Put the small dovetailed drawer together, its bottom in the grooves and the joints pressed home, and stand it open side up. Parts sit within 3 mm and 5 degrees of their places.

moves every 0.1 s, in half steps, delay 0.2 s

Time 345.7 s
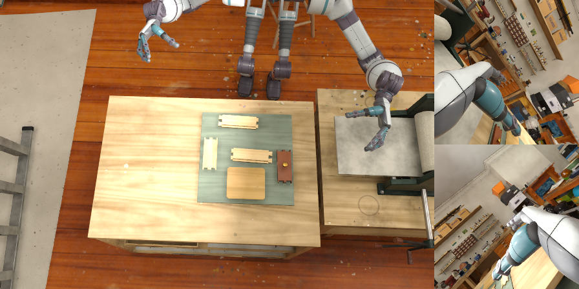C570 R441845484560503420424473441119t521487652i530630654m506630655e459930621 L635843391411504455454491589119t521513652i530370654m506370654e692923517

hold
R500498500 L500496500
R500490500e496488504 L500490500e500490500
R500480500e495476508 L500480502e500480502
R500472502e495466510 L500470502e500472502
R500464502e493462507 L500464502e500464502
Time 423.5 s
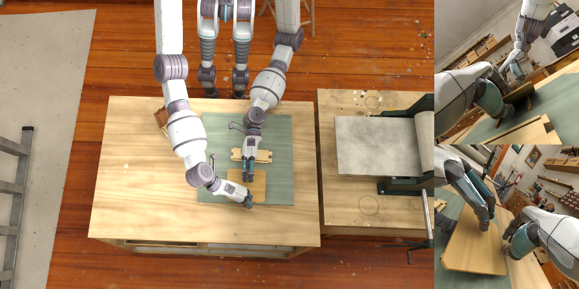C570 R526897336528595486586469459014t521542653i530576655m506576654e452835456 L530893361497562422503579562026t521468654i530423655m506420655e582881523

Lt500494500i500506500m500505500
Rt506478504 Lt500494500i500507500m500505500
Lt500494500i500507500m500505500
Lt500494500m500506500
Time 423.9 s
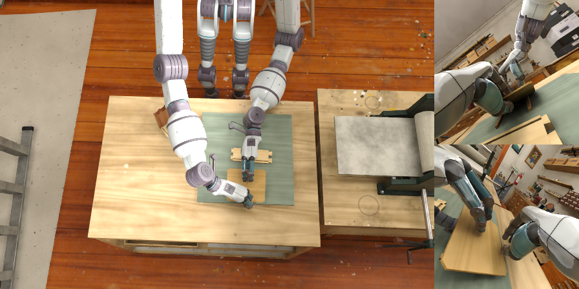C570 R526896336528595485586469459014t521541653i530576655m506576654e452835456 L530893361496562422503579562013t522461654i530430655m506426655e582881523

Lt500494500i500503499m500506500
Rt506478503 Lt500499500m500506500
Lt501491497i500509497m500502498
L498502496t502477491i499519493m500505496
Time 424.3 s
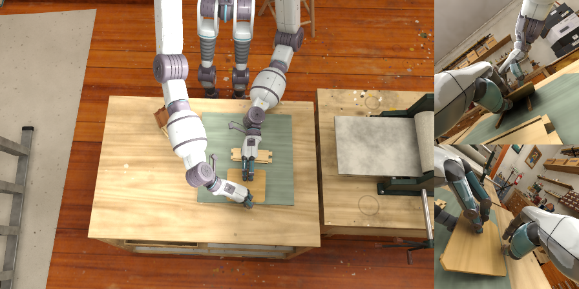C570 R526896336528595485586469459014t521541653i530576655m506576654e452835456 L530893361496562422503579562003t522456654i530433656m506433655e582881523

L498502496t504463484i499527488m501509494
Rt505478502 Lt505461482i498529486m501510495
L500502496500500500500t505461482i499529486
hold
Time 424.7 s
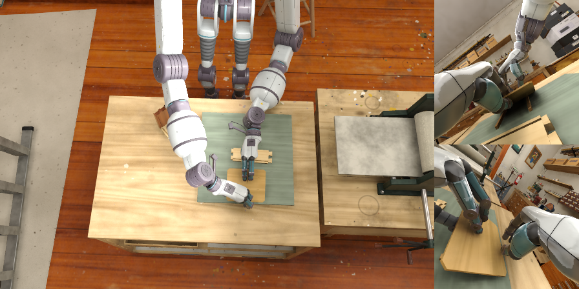C570 R526896336528595485586469459015t521541653i530576655m506576654e452835456 L529893361496562421503579561000t521455653i529435655m506435653e581881523

Lm500508496
R494518505 L500498494
R494510505 L501490492
R490500503t506480503 L501478488
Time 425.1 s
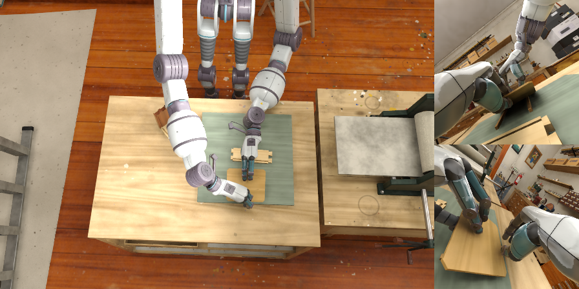C570 R526896336528595485586469459016t521540652i530576655m506576654e452835456 L530892361496561421503579561000t522454653i530436655m507435653e581881524

R488488499t505483503 L501470486504500498500
R484480497t505487502 L501462488508498499500e551480462
R483472493t503494501 L503454492510498499500e560476459
R481464490t500504500 L502448498510500499500e557474461
